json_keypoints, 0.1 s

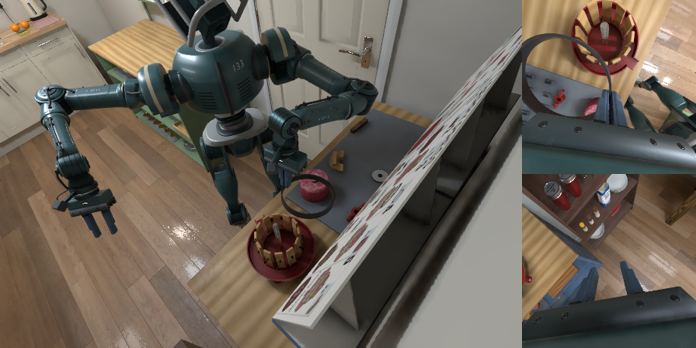R 408 -469 1059, 49 -6 -87, -13 -99 0, 40. L 448 86 1066, 8 -10 -99, -79 -61 0, 4. Base. Camera 924 -15 1701, -64 5 -76, 26 95 -16
{"right": {"points": [348.2, -461.6, 1163.2, 411.4, -439.3, 1059.3, 403.6, -498.9, 1059.1]}, "left": {"points": [438.8, 98.6, 1185.3, 438.8, 78.9, 1066.3, 457.6, 93.4, 1066.3]}, "base": [0.0, 0.0, 0.000]}

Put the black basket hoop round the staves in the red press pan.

{"right": {"points": [348.0, -461.8, 1163.5, 411.2, -439.4, 1059.5, 403.4, -499.0, 1059.4]}, "left": {"points": [449.6, 60.2, 1189.4, 450.9, 42.9, 1070.2, 467.2, 54.6, 1070.4]}, "base": [-0.1, 0.2, 0.000]}
